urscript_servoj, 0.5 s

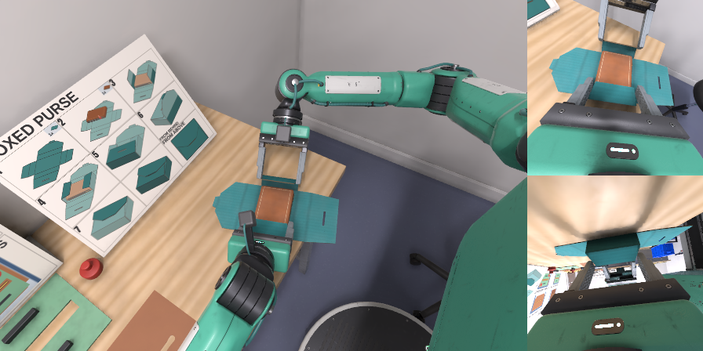R joints 36 54 -42 103 -64 82 -76, 486 -210 52, -28 77 -57, -94 -34 -1, 81. L joints 57 30 -84 124 -144 46 30, 445 -94 45, 29 -77 -57, -94 -35 0, 80. Torso joints 617. Base. Camera 275 134 645, 34 -46 -82, -85 -52 -6
servoj([0.6364, 0.9435, -0.7280, 1.8054, -1.1221, 1.4233, -1.3343]) # right
rq_move(67) # right
servoj([0.9950, 0.5303, -1.4674, 2.1681, -2.5173, 0.7986, 0.5214]) # left
rq_move(69) # left
set_torso([0.617])
set_base([0.000, 0.000, 0.0000])

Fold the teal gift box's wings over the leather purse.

servoj([0.6383, 0.9450, -0.7267, 1.8038, -1.1191, 1.4270, -1.3347]) # right
rq_move(0) # right
servoj([0.9969, 0.5317, -1.4664, 2.1683, -2.5144, 0.7988, 0.5208]) # left
rq_move(74) # left
set_base([0.000, 0.000, 0.0004])
